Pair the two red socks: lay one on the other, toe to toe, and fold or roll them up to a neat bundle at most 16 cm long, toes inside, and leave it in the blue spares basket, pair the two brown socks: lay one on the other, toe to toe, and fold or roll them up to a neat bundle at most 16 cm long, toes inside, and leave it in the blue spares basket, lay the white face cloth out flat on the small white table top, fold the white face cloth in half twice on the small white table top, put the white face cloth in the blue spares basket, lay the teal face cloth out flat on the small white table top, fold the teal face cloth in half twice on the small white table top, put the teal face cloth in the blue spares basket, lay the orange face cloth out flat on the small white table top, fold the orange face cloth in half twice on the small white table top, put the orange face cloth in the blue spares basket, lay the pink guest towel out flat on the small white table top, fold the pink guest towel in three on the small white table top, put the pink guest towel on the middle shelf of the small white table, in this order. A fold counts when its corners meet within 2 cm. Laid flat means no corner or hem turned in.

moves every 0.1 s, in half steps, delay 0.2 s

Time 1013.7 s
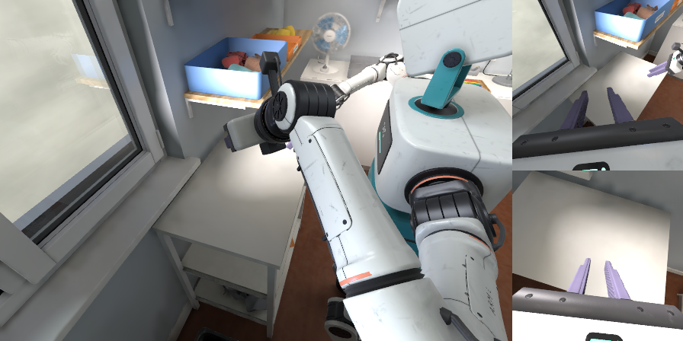C541 R532656472450586510514496599033e632591505 L490580371463566566587499550045e534562256

R576528540e580466468 L500494498
R578528539498500496500 L500494500
R581526535498500496500 L500494500
R583522533 L500494500
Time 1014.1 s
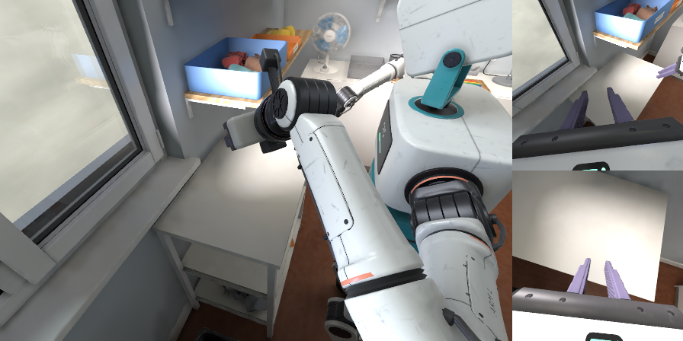C541 R548663481453588510514496599033e650583500 L490579371463566566587499550045e534562256

R579514531500500496500 L500496500502500500500
R566510525 L500496500
R546506519
R523504512 L500498502
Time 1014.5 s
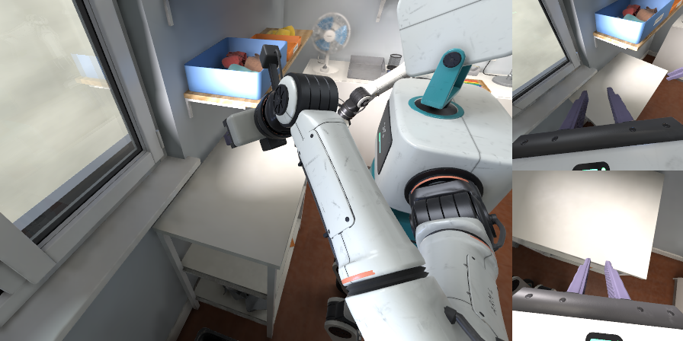C541 R568668488455589510514496599033e666571488 L490578371463565566587499550045e534562256

R508502505
hold
hold
hold
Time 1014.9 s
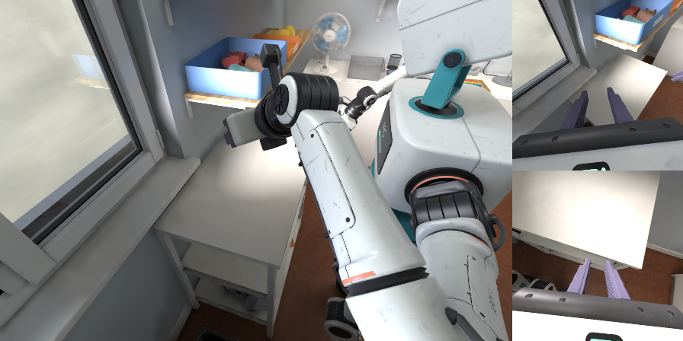C541 R572668490456589510514496599033e667569486 L490577371463565566587499550045e534562256

R498504500 L500504500
R498510500e500512500 L500510500e504506500
R500516500e502518498 L498518500e504514500
R500524500e502524498 L500524500e502524500
R500530500e500530500 L500530500e500530500
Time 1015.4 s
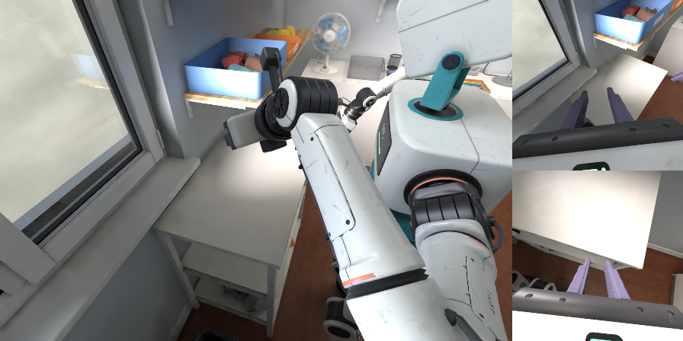C541 R572670490456589510514496599033e667570486 L490579371463565566587499550045e535562256

R500538500e500536500 L500538500e500536500
R500542500e500542500 L500544500e500542500
R500548500e500546502 L500548500e500546500
R500554500e498550504 L500554500e500548498
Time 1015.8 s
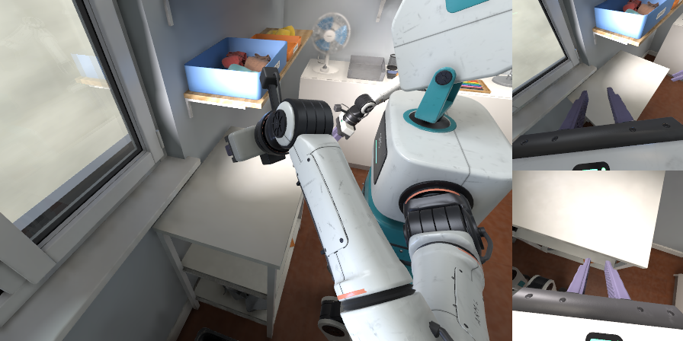C541 R572678490456589510514496599033e667577486 L490586371463565566587499550045e535569256

R500550500e498548504 L500550500e500546498
R500542500e500542500 L500542500e500542500
R500540500e500540498 L500538500e500542500
R500544500e500544500 L500544500e500544500
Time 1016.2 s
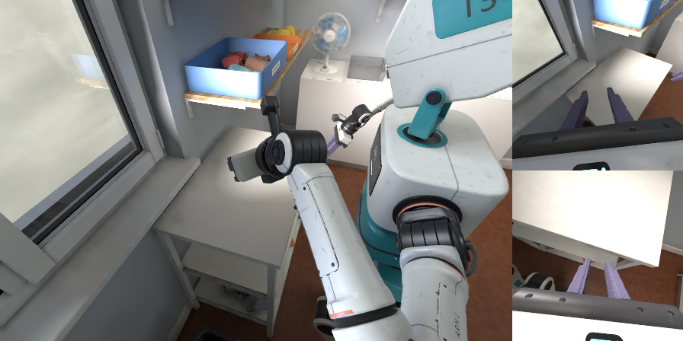C541 R572689490456589509514496599033e667587487 L490597371463565566587499550045e535579255

R500544500e500544500 L500544500e500544500
R500544500e500542500 L500544500e500544500
R500544500e500544500 L500544500e500544500
R500544500e502544500 L500544500e500544500
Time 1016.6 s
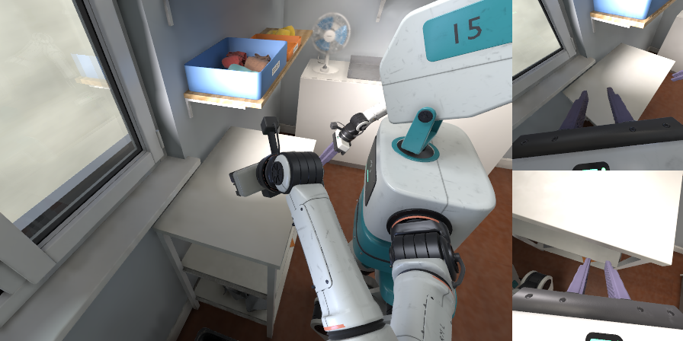C541 R572699490456589510514496599033e666599487 L490608371463565566587499550045e535591255

R500540500e502542498 L500540500e500542500
R500542500e502542498 L500542498e500542500
R500544500e500544500 L500544500e500544500
R500542500e500542500 L500542500e500544500
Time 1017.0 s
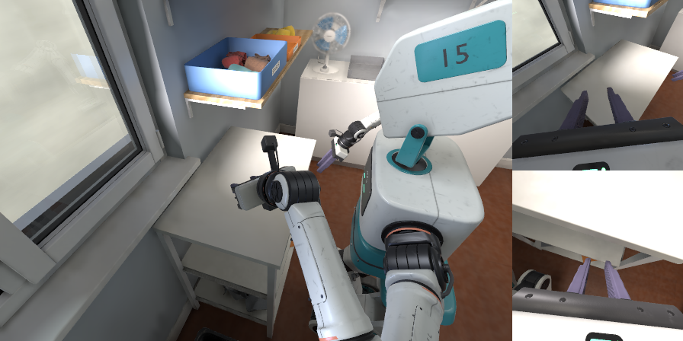C541 R572708490456589510514496599033e667607487 L490616371463565566587499550045e535598256

R500544500e500542500 L500544500e500542500
R502542498e500542500 L500542500e500542500
R500542500e500542500 L500542500e500542500
R500540500e500542500 L500540500e500542500
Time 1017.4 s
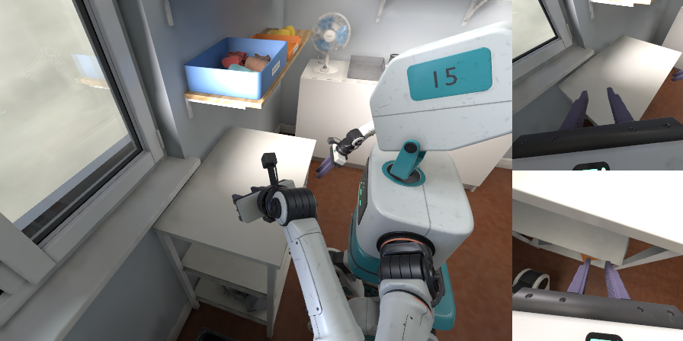C541 R572717490456589510514496599033e667616487 L490626371463565566587499550045e535608255

R500542500e500542500 L500542500e500542500
R500540500e500540500 L500540500e500540500
R500540500e500540500 L500540500e500540500
R500542500e500540500 L500542500e500540500
